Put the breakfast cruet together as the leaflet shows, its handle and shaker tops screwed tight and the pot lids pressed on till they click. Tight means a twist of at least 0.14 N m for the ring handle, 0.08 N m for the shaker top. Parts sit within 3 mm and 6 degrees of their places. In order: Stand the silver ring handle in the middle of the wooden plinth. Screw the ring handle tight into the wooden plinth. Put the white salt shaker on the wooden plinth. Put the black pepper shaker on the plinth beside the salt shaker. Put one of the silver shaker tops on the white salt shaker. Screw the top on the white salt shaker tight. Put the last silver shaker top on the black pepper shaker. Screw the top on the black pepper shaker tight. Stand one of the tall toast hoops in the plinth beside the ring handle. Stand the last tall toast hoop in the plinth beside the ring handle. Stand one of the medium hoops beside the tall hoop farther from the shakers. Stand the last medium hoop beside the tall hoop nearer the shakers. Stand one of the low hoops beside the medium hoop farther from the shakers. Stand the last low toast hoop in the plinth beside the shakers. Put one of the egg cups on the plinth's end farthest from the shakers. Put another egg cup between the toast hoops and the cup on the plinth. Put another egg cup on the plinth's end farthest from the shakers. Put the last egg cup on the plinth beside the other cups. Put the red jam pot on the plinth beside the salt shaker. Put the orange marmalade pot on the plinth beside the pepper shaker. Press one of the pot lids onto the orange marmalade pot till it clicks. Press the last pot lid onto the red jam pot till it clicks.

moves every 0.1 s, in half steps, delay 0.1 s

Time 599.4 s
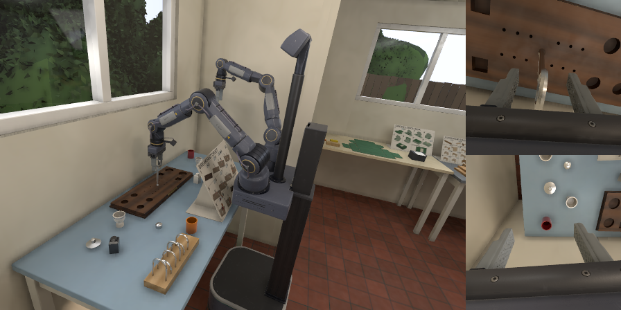C522 R484570653500600500479500402077e555531627 L414649538500600500494500400061e473547509

L502498499500398500500
L501498497500398500500
L501498497500396500500
L501500497500398500500
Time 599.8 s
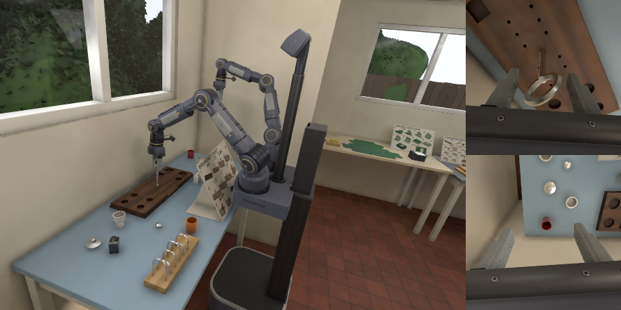C522 R484570653500600500479500402077e555531627 L414649538500600500567500426061e476547515

L502500499500398500500
L502500499500396500500
L503498497500400500500
L503498497500396500500
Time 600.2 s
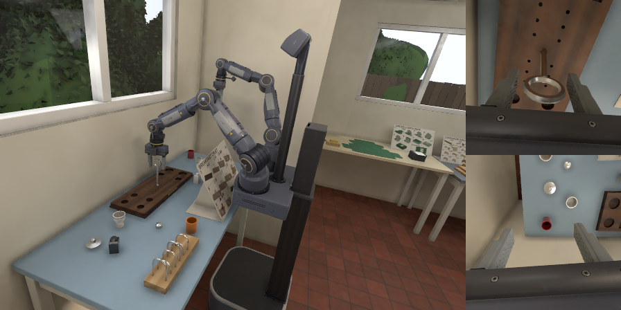C522 R484570653500600500479500402077e555531627 L414649538500600500600500494061e478548522

L502498499498398501500
L502498499498400501500
L502498499501398502500
L502498499501412502500
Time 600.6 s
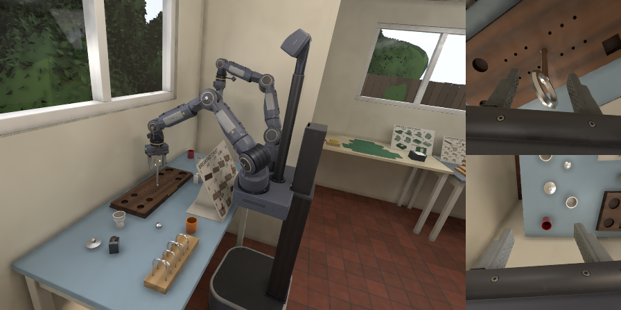C522 R484570653500600500479500402077e555531627 L414648538501600499575500567061e481549529

L501498497500434500500
L501498497500458500500
L501500497500482500500
hold
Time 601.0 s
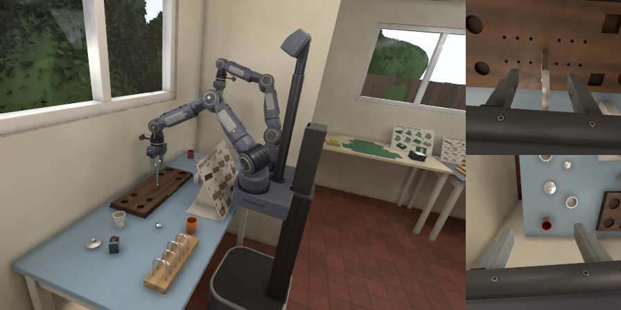C522 R484570653500600500479500402077e555531627 L414648538500600500531500595061e482551533

L502500499500502500460
L502498499500502500460
L502498499500500500460
hold
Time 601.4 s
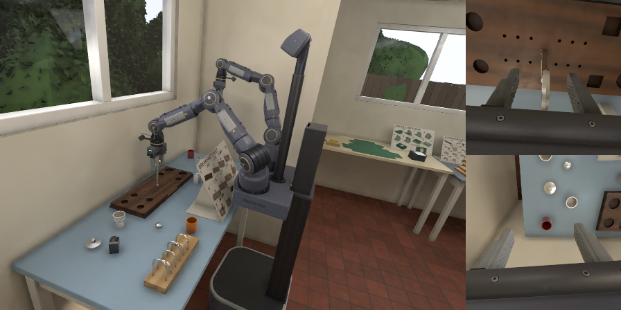C522 R484570653500600500479500402077e555531627 L414648538500600500530500595053e482551533

L501498497500500500460
L501498497500500500468
hold
hold
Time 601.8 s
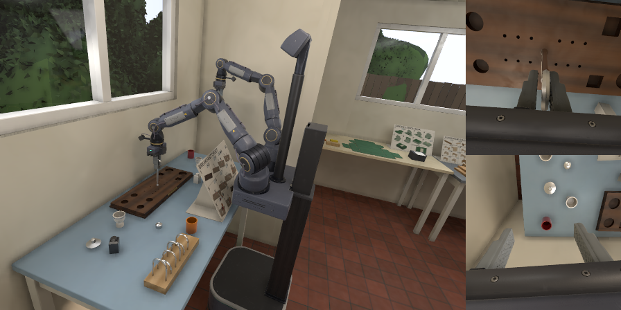C522 R484570653500600500479500402077e555531627 L414648539501600500530500595010e482551533

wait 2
L502500495500504500500
L502500495500520500500
L502502495500538500500
L502502495500556500500
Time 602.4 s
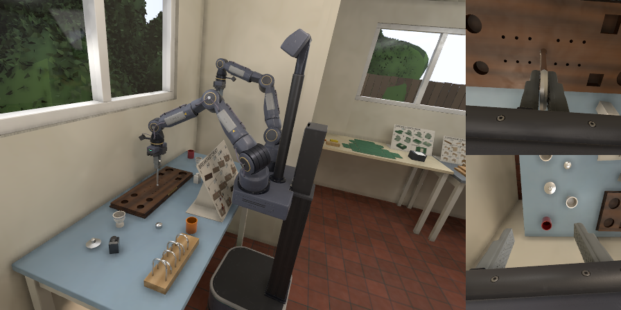C522 R484570654500600500479500402077e555531627 L414648539500600500536500593009e482551533

L502504495500568500500
L501502493500576500500
L501502493500576500500
L502502495500576500500
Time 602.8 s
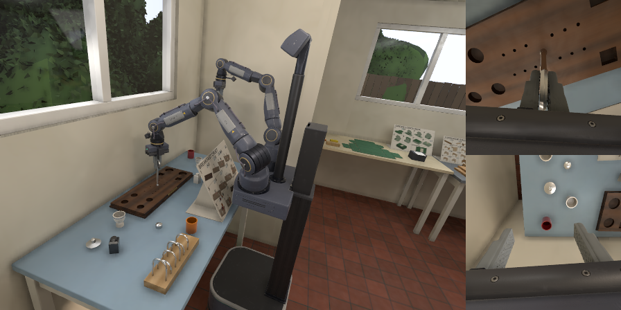C522 R484570654499600500479500402077e555531627 L414648539500600500575500566009e481549529

L502502495500576500500
L502502495500574500500
L502502495500576500500
L501502493500576500500
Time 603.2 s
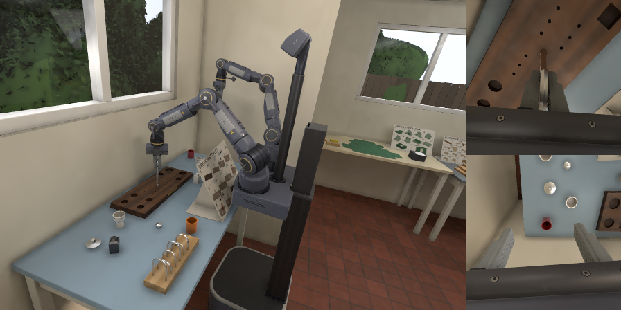C522 R484570654500600500479500402077e555531627 L414648539500600500599500515009e479548524

L502502495500576500500
L502502495500576500500
L502502495500576500500
L502502495500576500500
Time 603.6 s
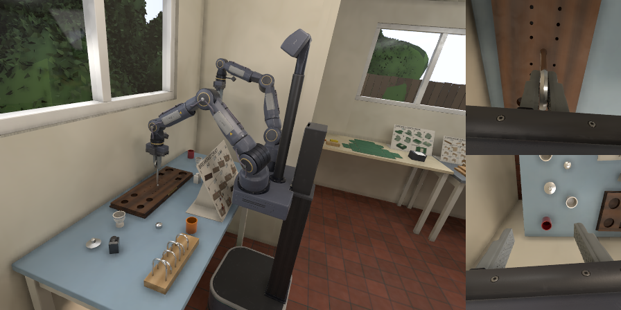C522 R484570654500600500479500402077e555531627 L414648539500600500591500460009e477547519

L502502495500576500500
L501502493500576500500
L502502495500576500500
L502502495500576500500
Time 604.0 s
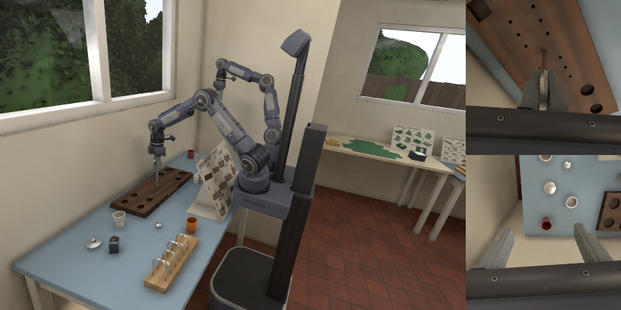C522 R484570654500600500479500402077e555531627 L414648539500600500555500416009e475547514

L502502495500576500500
L502502495500576500500
L502502495500576500500
L502502495500576500500
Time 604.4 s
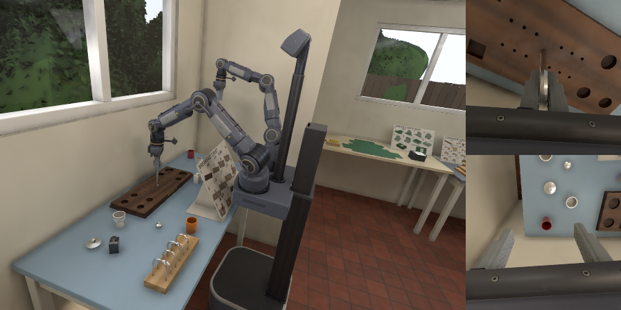C522 R484570653500600500479500402077e555531627 L414649539499600500502500400009e473547509

L501502493500576500500
L501502493500578500500
L502502495500578500500
L502502495500576500500
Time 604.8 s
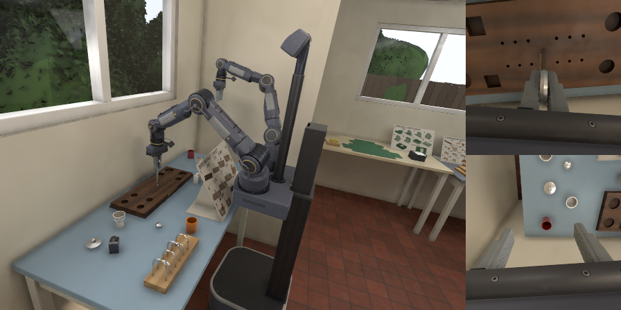C522 R484570654500600500479500402077e555531627 L414649539500600501447500415009e471548504

L502502495500576500500
L501502493500576500500
L501502493500576500500
L501502493500576500500
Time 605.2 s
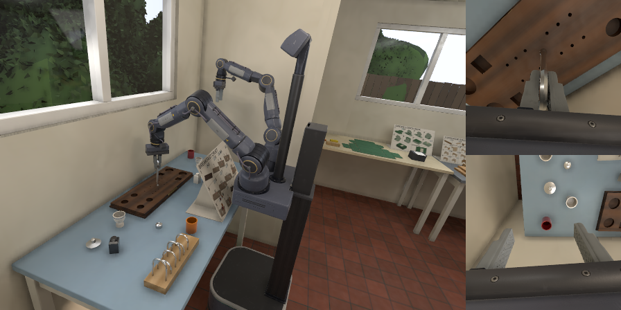C522 R484570654500600500479500402077e555531627 L414649539500600501410500457009e470549500

L501502493498574501500
L502502495498574501500
L501502493500576500500
L501502493500576500500
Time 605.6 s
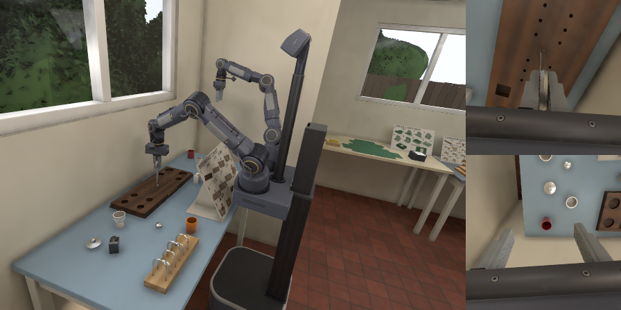C522 R484570653500600500479500402077e555531627 L414649539500600501401500513009e468551496

L501502493498576501500
L501502493498576501500
L501502493500574500500
L501502493500576500500
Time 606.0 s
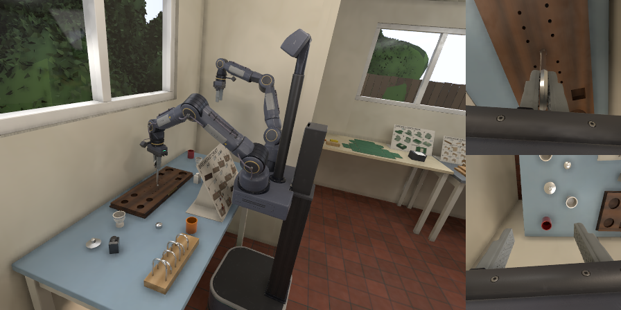C522 R484570653500600500479500402077e555531627 L414649539500600500423500564009e466553493

L501502493500576500500
L501502493500574500500
L501502493500576500500
L502502495500576500500
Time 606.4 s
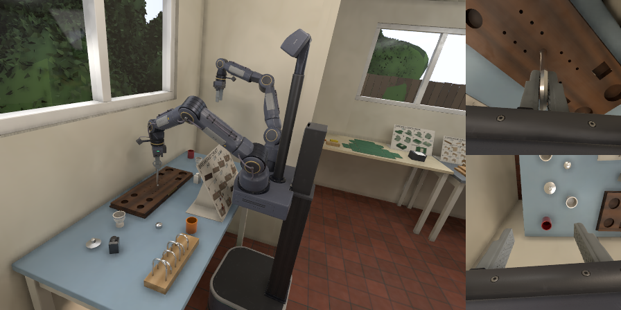C522 R484570654500600500479500402077e555531627 L414649539501600500470500595009e465555490

L502502495500572500500
L501502493500558500500
L501502493500542500500
L501502493500522500500
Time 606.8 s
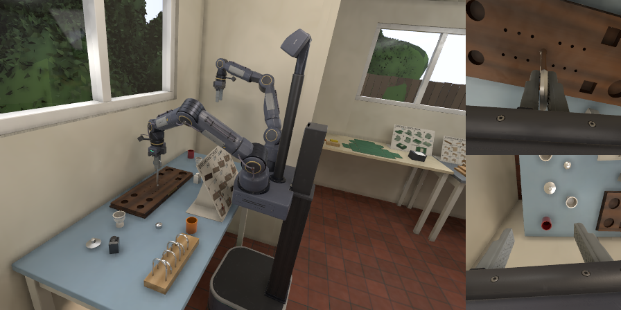C522 R484570653500600500479500402077e555531627 L414649539500600500520500598009e464557487

L502502495500508500500
hold
hold
L501498497
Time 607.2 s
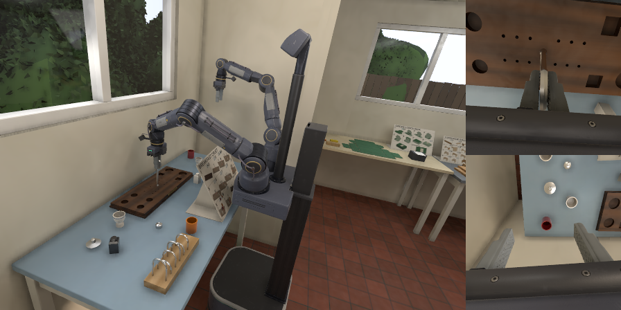C522 R484570653500600500479500402077e555531627 L414649539501600500530500595009e463558487

hold
R503496497
hold
L502498499
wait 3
L502498499500500500540
L502498499500500500540
L502498499500500500540
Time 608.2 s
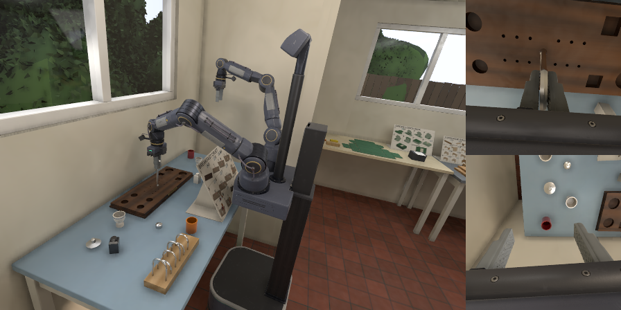C522 R484570653500600500479500402077e555531627 L414649539501600500530500595009e463558487

L502498499500500500540
L502498499500500500540
L502500499500500500527
hold
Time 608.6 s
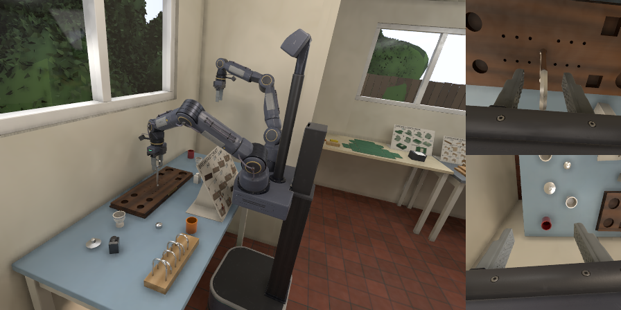C522 R484570653500600500479500402077e555531627 L414649539501600500530500595049e463558487

hold
hold
L502500495500482500500
L501500493500458500500
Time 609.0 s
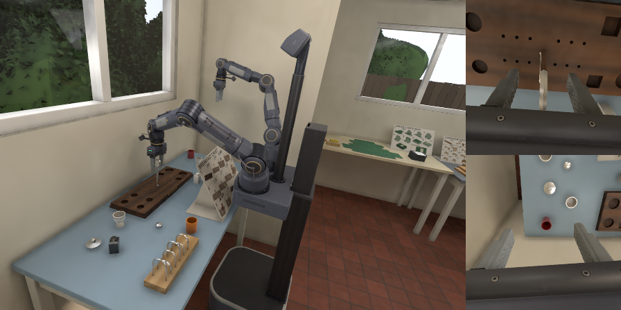C522 R484570653500600500479500402077e555531627 L414649539501600500529500596062e463558487

L502500495501434502500
L502500499501412502500
L502498499500400500500
L502498499500396500500
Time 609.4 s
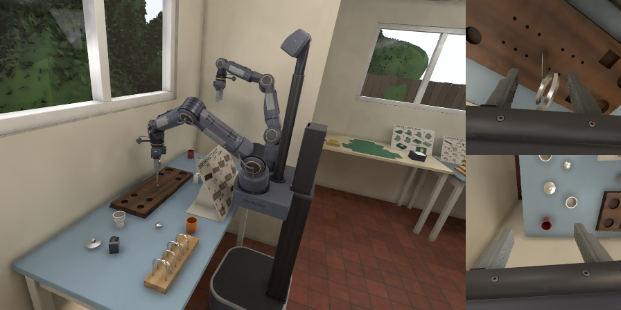C522 R484570653500600500479500402077e555531627 L414649538500600500474500596062e465555489

L502498499500398500500
L502498499500398500500
L502498499500398500500
L504498498500396500500
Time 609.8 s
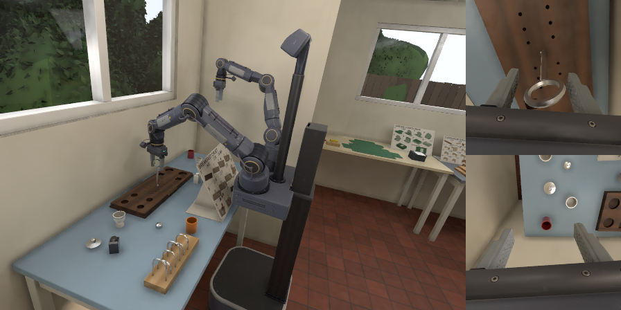C522 R484570653500600500479500402077e555531627 L414649538500600500413500550062e467552493

L502498499500400500500
L502498499500398500500
L502500499500396500500
L502498499500396500500
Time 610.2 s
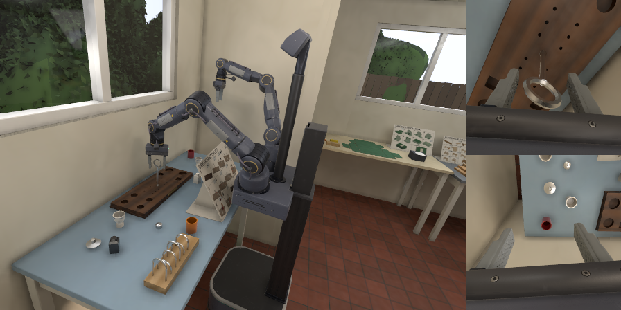C522 R484570653500600500479500402077e555531627 L414649538500600500403500475062e469550498

L502498499500396500500
L501498497500400500500
L501500497500416500500
L502500499500436500500
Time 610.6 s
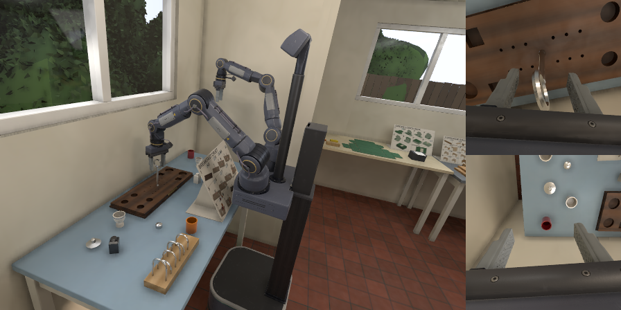C522 R484570653500600500479500402077e555531627 L414649538500600500447500415062e471548504

L502498499500460500500
R502498499
hold
L502498499500500500460
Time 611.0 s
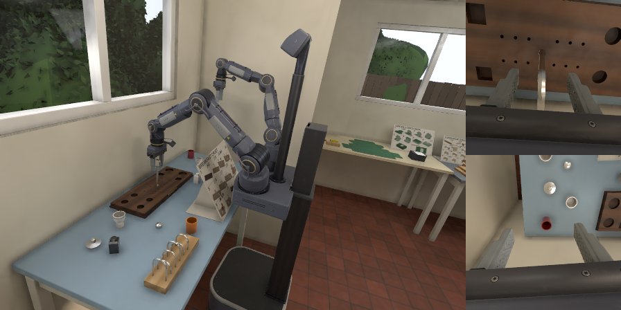C522 R484570653500600500479500402077e555531627 L414649538500600500470500405062e472548507

L502498499500500500460
L502500499500500500460
hold
L501498497500500500460
L501498497500500500460
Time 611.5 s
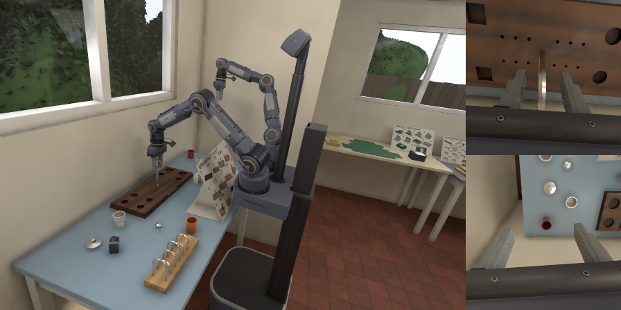C522 R484570653500600500479500402077e555531627 L414649538500600500470500405036e472548507

L502498499500500500471
hold
hold
hold
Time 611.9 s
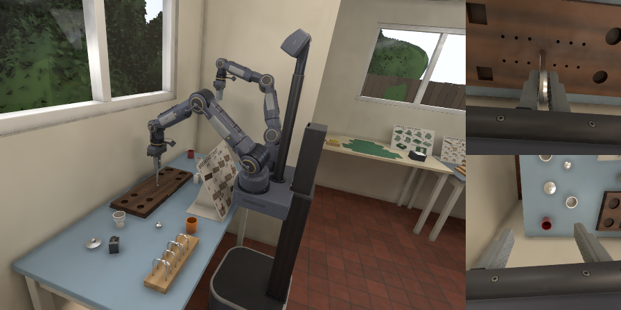C522 R484570653500600500479500402077e555531627 L414649539500600500470500405009e472548507

hold
hold
L500498496501516502500
L500498496501532502500
L500498496500544500500
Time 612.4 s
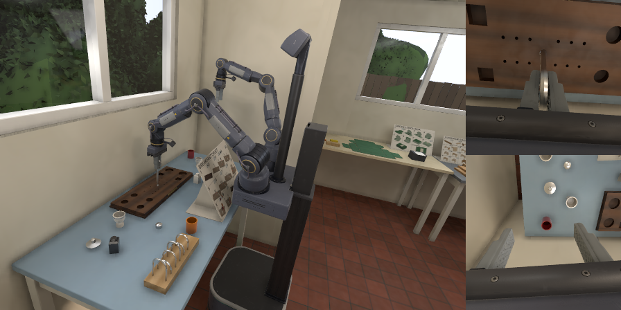C522 R484570654500600500479500402077e555531627 L414649539500600500465500406009e472548506

L500498496500552500500
L500498496500556500500
L500498496500556500500
L500498496500554500500
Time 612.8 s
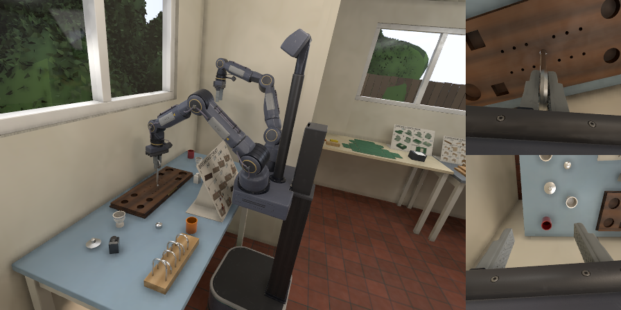C522 R484570654500600500479500402077e555531627 L414649539500600500434500425009e471548504

L500498496500554500500
L500498496500552500500
L500498496500548500500
L502498495500544500500
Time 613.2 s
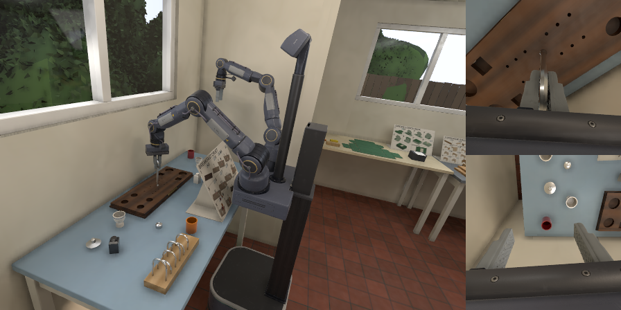C522 R484570654500600500479500402077e555531627 L414649539500600500410500457009e470549501

L502498495500538500500
L502498495500534500500
L505498496500530500500
L503498497500526500500
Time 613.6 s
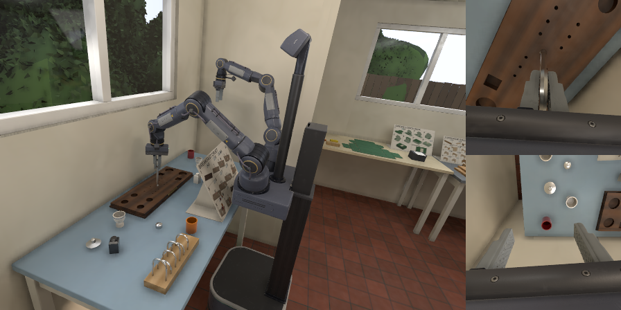C522 R484570654500600500479500402077e555531627 L414649539500600500401500485009e469550498

L503498497500524500500
L503500497500522500500
L503500497500518500500
L503500497500516500500
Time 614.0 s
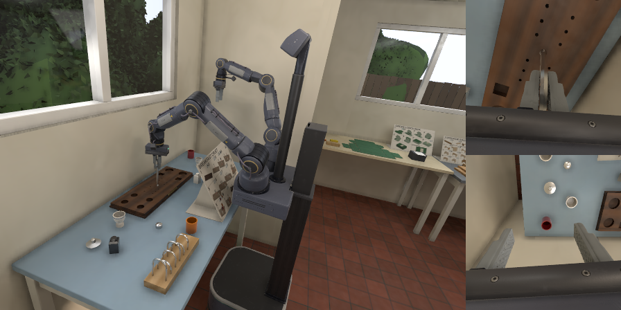C522 R484570653500600500479500402077e555531627 L414649539500600500400500503009e468550497

L503498497500516500500
L502500495500514500500
L502500495500512500500
L502500495500510500500
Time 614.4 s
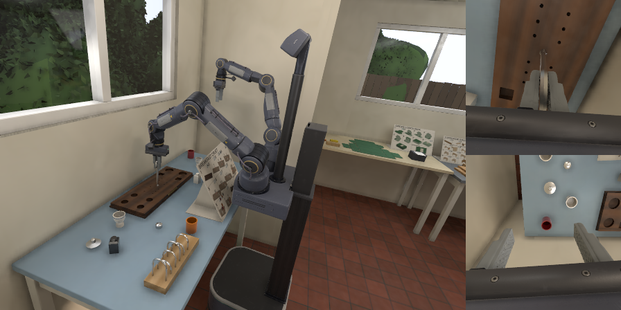C522 R484570653500600500479500402077e555531627 L414649539500600500401500514009e468551496

hold
L502498495500504500500
L502498495500504500500
L502498495500504500500
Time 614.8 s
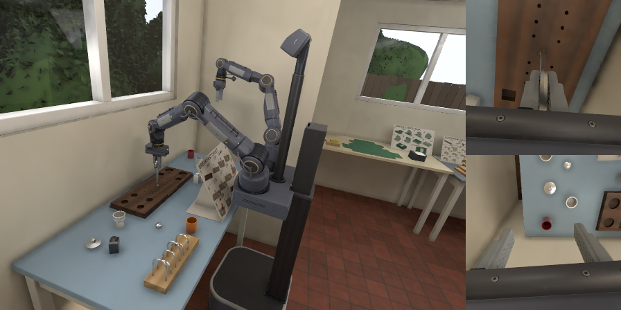C522 R484570654500600500479500402077e555531627 L414649539500600501402500518009e468551496

L502498495500504500500
L502498495500506500500
hold
L502498495500504500500
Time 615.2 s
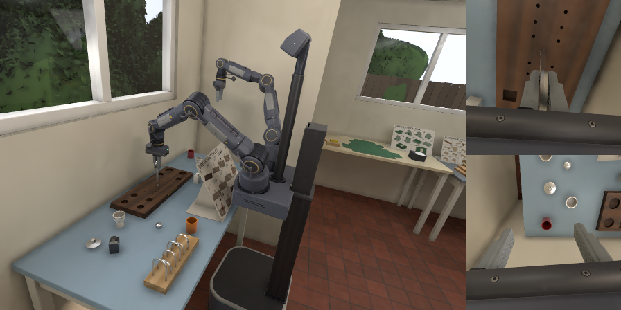C522 R484570654500600500479500402077e555531627 L414649539500600501402500521009e468551496

L502498495500504500500
L502498495500504500500
L502498495500504500500
L502498495500504500500
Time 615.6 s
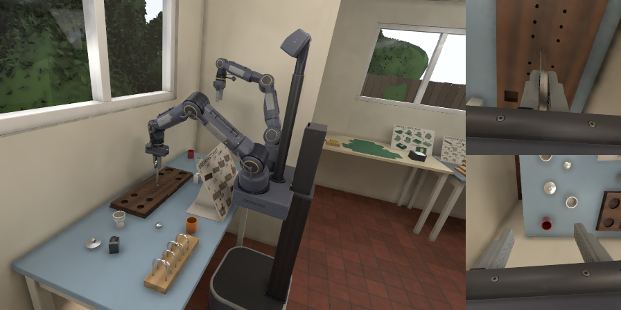C522 R484570654500600500479500402077e555531627 L414649539500600501403500523009e468551496

L502498495500504500500
L502498495500504500500
L502498495500504500500
hold
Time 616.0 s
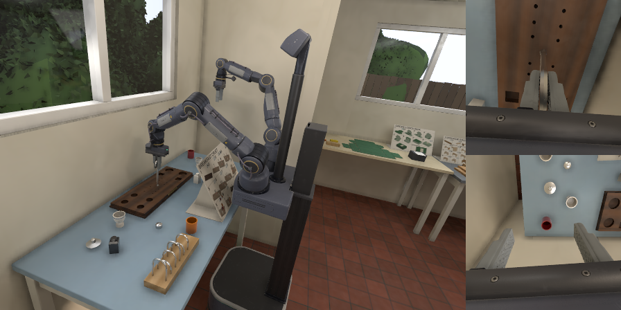C522 R484570654500600500479500402077e555531627 L414649539500600501403500525009e468551496

L502498495500504500500
hold
hold
L502498495500502500500
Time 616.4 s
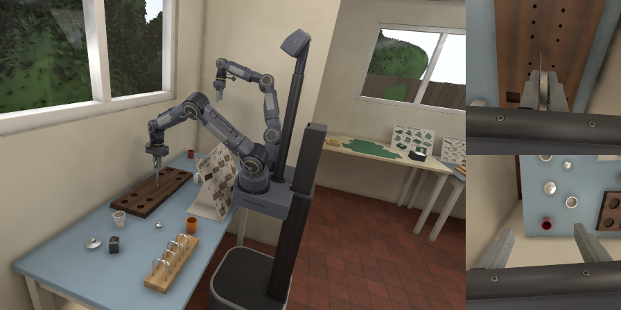C522 R484570654500600500479500402077e555531627 L414649539500600501404500527009e468551496

L502498495500504500500
hold
hold
L502498495500504500500
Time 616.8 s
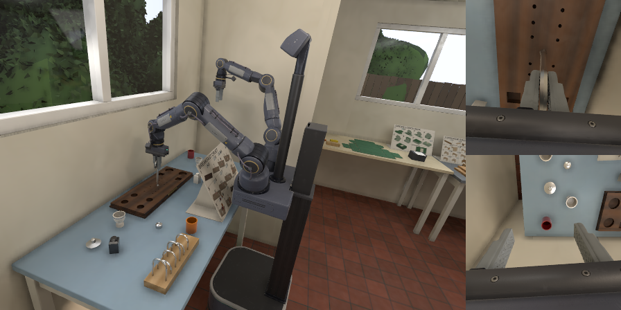C522 R484570654500600500479500402077e555531627 L414649539500600501404500528009e468551495

L502498495500506500500
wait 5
L501498497500500500500
hold
hold
hold
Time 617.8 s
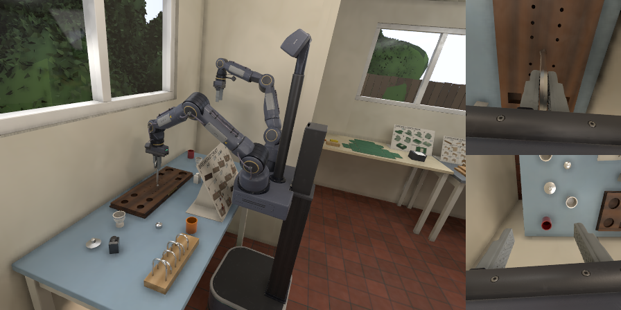C522 R484570653500600500479500402077e555531627 L414649539500600501405500530009e468551495

L502498499
hold
hold
hold
L501498497500500500518
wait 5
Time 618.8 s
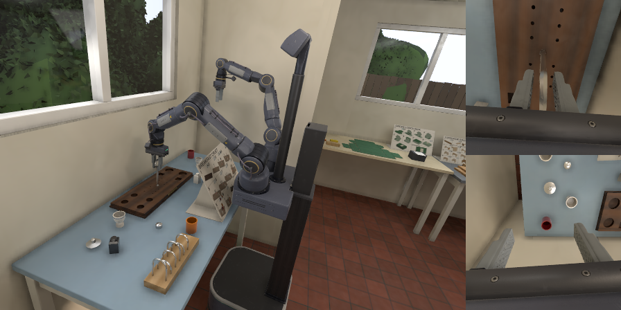C522 R484570653500600500479500402077e555531627 L414649539500600500405500530027e467552495

L502496499
L504484498500502500500
L505468496500502500506
L506448498
L506436500500500500511
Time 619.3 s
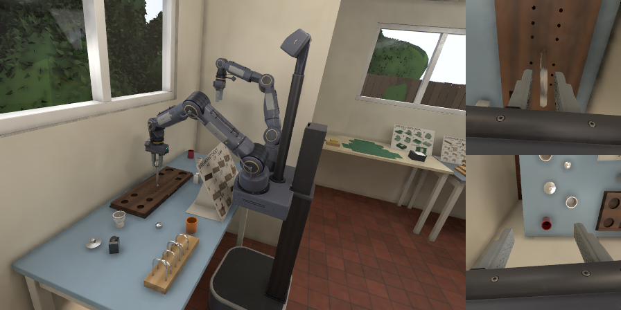C522 R484570653500600500479500402077e555531627 L414646538500600500405500531027e469550495

L503438497
L498454494
L498474496
hold
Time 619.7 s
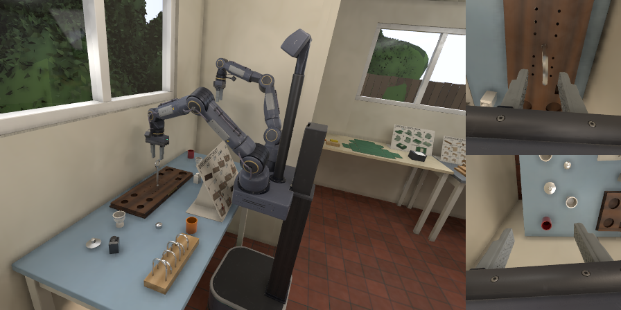C522 R484570653500600500479500402077e555531627 L414634538500600500405500531038e472545493

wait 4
L502500499
hold
hold
R501500497500500500503 L501498497500498500505
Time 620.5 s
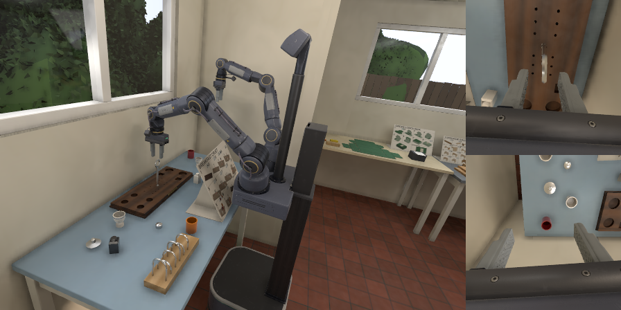C522 R484570653500600500479500402077e555531627 L414633538500600500405500531038e472545493

R501506491500494500500 L501496487500492500500
R497516482500488500497 L500494474500486500506
R493524473500482500500 L499490461500478500500
R492530464500476500494 L497486451500472500510
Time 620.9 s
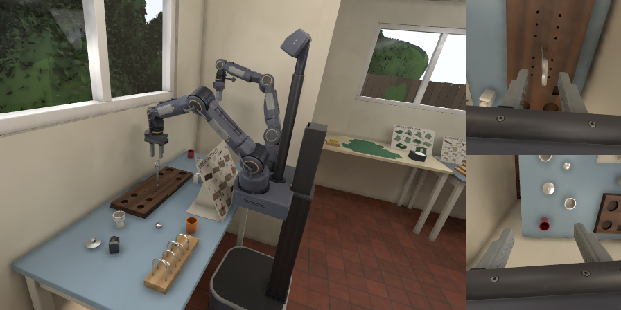C522 R483572652500600500483500401078e556531627 L414632535501600500403500525039e473545492

R490532461500472500500 L498482442500468500500
R489536457500470500500 L500480437500464500504
R487536458500468500500 L499482435500462500500
R488536462501470502496 L499490435498464501500
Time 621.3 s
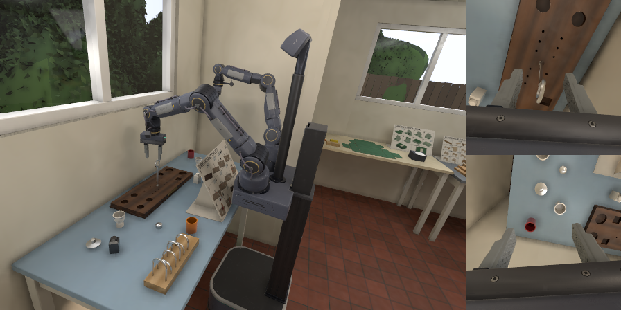C522 R480579644500600500504500400072e556530626 L413629523500600500400500501053e476541487

R489538459501470502500 L500496433498464501500
R491536456500470500497 L498500434500464500500
R488536455500470500500 L495502431500464500500
R488538455500470500500 L496504432500464500505
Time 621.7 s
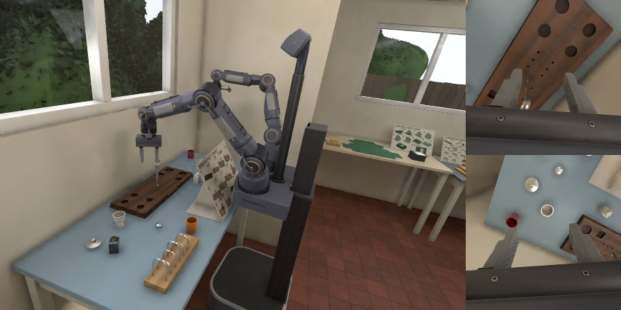C522 R477588634500600500527500404065e556530626 L413628509500600500404500473053e480539481

R488536455498468501500 L495506431500464500500
R489534457498468501496 L495508426500464500500
R489534457500470500500 L495510426500464500500
R489534457500470500500 L495512426500464500505
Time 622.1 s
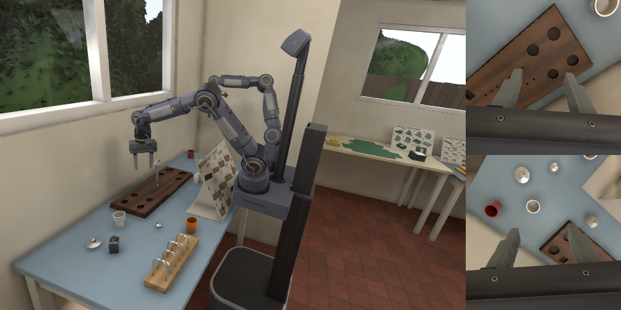C522 R474596625500600500549500413061e553531627 L411629494500600500415500448053e481539477

R489540448500472500500 L496512428500462500497
R490546439500476500500 L500510431498464501500
R489550431500478500500 L501510430498464501500
R489546431500480500497 L501510430500464500500
